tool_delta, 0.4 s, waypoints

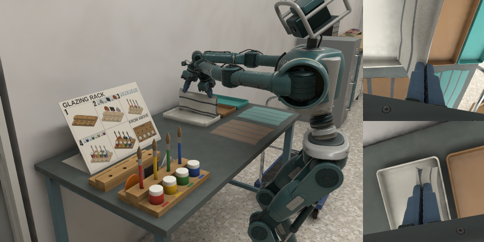R 17 473 1790, -33 94 10, 59 12 80, 2. L 156 472 1680, 27 87 42, 51 -50 70, 2. Base. Camera 614, 0 35 94, 100 1 0

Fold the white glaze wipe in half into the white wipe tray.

R496496511497498498498 L499493503500499500498 B500500500
